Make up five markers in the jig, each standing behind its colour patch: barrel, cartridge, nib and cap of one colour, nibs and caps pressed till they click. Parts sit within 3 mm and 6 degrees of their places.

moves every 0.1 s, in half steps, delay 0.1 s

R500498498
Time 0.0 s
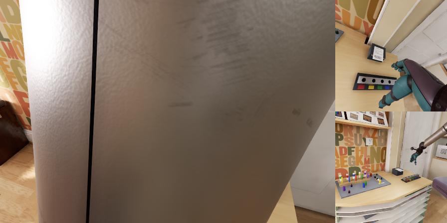C536 R544600358500600500567500574096t515488623i521606624m504606625r487607622l472604602e506492270

hold
Ri501500500r500489501l500498501
R501498496i502500500m501500500r500458494l502476507
Ri502500500m502500500r502437467l506446496
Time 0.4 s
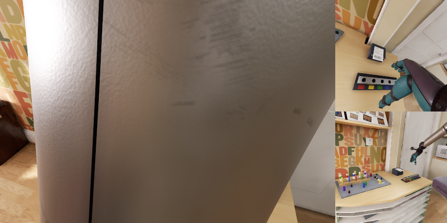C536 R544600358500600500567500574096t515488623i522605624m504606625r487590622l472597605e506492270

Rr503450448l507439468
Rr502477457l505462455
Rl501489465
Rl500500486
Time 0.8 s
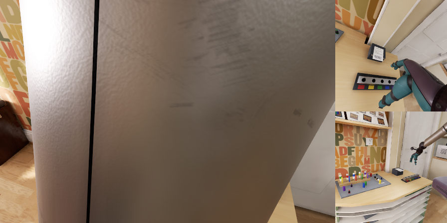C536 R544600358500600500567500574096t515488623i523606624m506606625r490540572l479538570e506492270

Rr500500498l500501494
Rr500500498 B500503502
Rr500500498 B500511507
Rr500500498 B500522515
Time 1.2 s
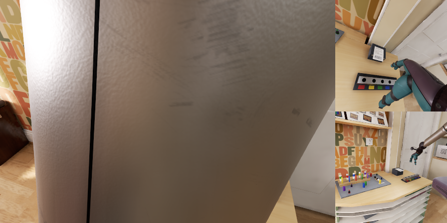C536 R542600359500600500566500575096t515488623i523606624m506606625r490539569l478539560e504492272

B500532522
Rr500500498 B499542528
Rr500501499 B499550533
Rr500501499 B498556538
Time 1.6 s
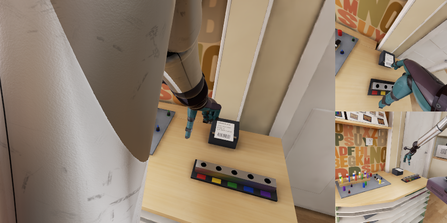C536 R523600372500600500561500579096t515488623i523606624m506606625r490539567l478539560e494492280

B498561542
B498565544
B498566545
B497566545
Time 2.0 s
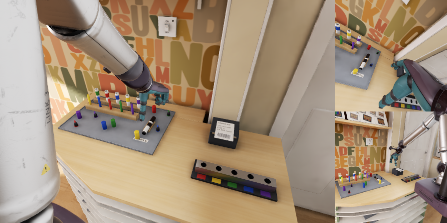C536 R483600394500600500550500586096t515488623i523606624m506606625r490540566l478539560e467492298

B498563543
B498559540
B499553536
B499546531
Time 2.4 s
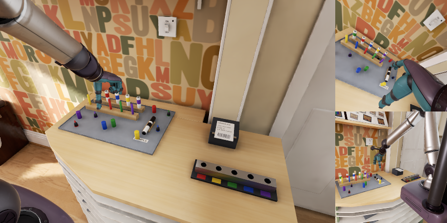C536 R438600411500600500538500593096t515488623i523606624m506606625r490540566l478539560e431492316

B499538526
B499528520
B500518512
hold
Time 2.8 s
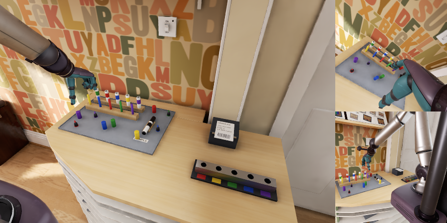C536 R418600416500600500532500595096t515488623i523606624m506606625r490540566l478539560e418492321

hold
hold
hold
hold
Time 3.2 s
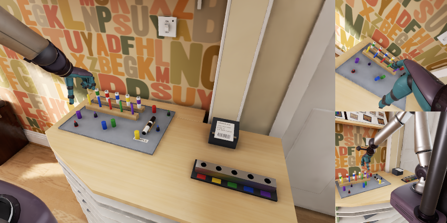C536 R417600417500600500532500595096t515488623i523606624m506606625r490540566l478539560e417492321

hold
hold
hold
R506488503t500511501i500485501m500488500
R513480512500502500500
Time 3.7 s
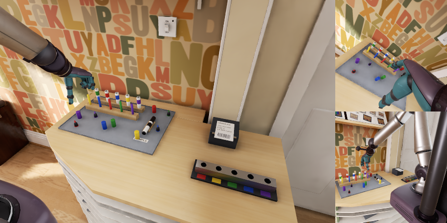C536 R417600417500600500532500595096t515488623i523605624m506606625r490540566l478539560e417492321

R529482528500504500500t500514501i501488500m500488500
R543496544500506500500t500512500i501489500m500488500
R558512564500508500500t500512500i500488500m500488500
R569526575500508500500t500512500i500488500m500488500
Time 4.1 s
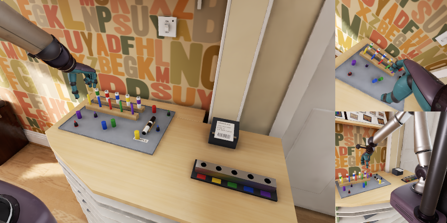C536 R422598423500600500535500594066t515505624i524585626m506588625r490540566l478539560e420495326

R574536582500508500500t500511500i500494500m500488500
R576538582502510500500t500510500i500495500m500495500
R576538582502510500500t500502500i500496500m501495500
R574538582502510500500t500503500
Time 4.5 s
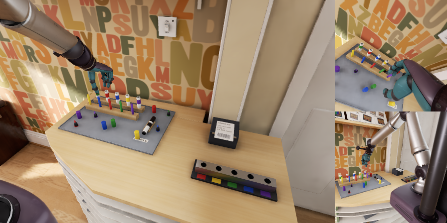C536 R434604436500600499539501592044t515517624i524576626m506576625r490540566l478539560e425501337

R574538584502510500500i500498500r500500499l501500499
R574538584502510498500t501512498i499494499m500494498r500500497l501500498e544572568
R574538582502510498500t500503499i500498499m500497499r500500499l500500499e544580566
R574540580502508498500t500499500i500501500m500501500r500500501l500500501e540584564
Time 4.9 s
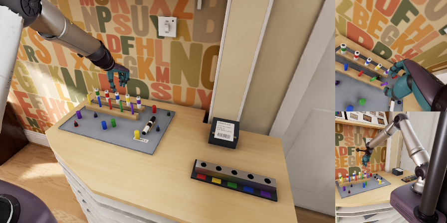C536 R449612453500600499545501589031t516525624i523570625m507571624r490540565l479539559e434516353

R564544569502508500500m500503501l500500501
R551546555502506500500
R532544536
R520536521t500499500
